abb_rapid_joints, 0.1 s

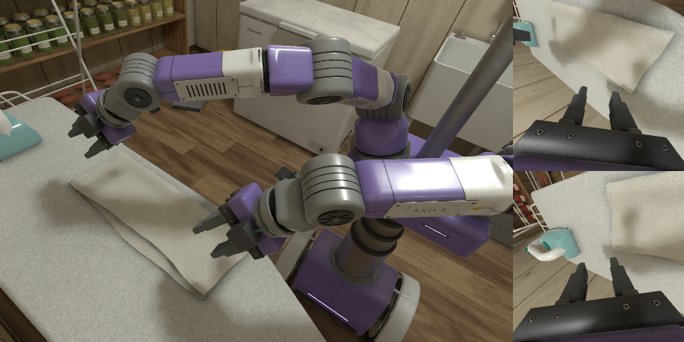R joints -2 60 -77 60 34 38 -52, 567 -612 1008, 27 -61 -74, 2 77 -63, 40. L joints -18 69 37 55 -39 42 52, 578 -265 1008, 27 -61 -75, 3 78 -63, 40. Torso joints 194. Camera 780 -94 1435, -62 -33 -71, -57 82 11
T_ROB_R: MoveAbsJ [-2.3,60.1,-77.4,59.5,34.0,37.9,-52.0], vmax, fine, tool0;
T_ROB_R: g_MoveTo 39.9;
T_ROB_L: MoveAbsJ [-17.7,69.4,37.3,54.7,-38.8,41.7,51.9], vmax, fine, tool0;
T_ROB_L: g_MoveTo 39.6;
Set_torso [193.7];

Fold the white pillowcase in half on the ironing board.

T_ROB_R: MoveAbsJ [-6.9,55.3,-79.3,67.4,34.7,35.6,-57.1], vmax, fine, tool0;
T_ROB_L: MoveAbsJ [-18.3,62.8,35.9,63.4,-39.4,39.1,57.8], vmax, fine, tool0;
